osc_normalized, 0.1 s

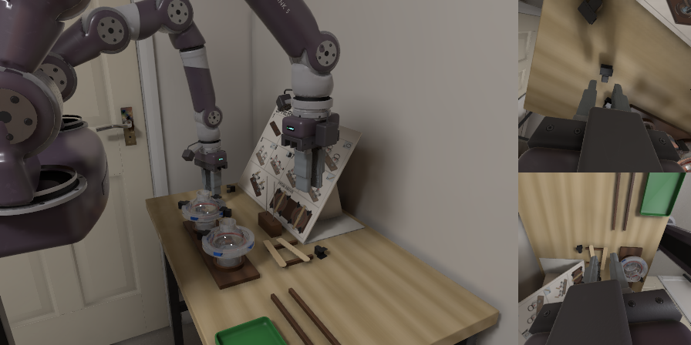R 485 -175 232, 1 0 -100, -96 -27 -1, 20. L 428 276 50, 0 0 -100, 37 -93 0, 28. Base. Camera 161 -704 483, 37 86 -35, 92 -40 -1

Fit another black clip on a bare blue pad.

[0.000, 0.000, 0.000, 0.000, 0.000, 0.000, 0.58, 0.000, 0.000, 0.000, 0.000, 0.000, 0.000, 0.41, 0.000, 0.000, 0.000]
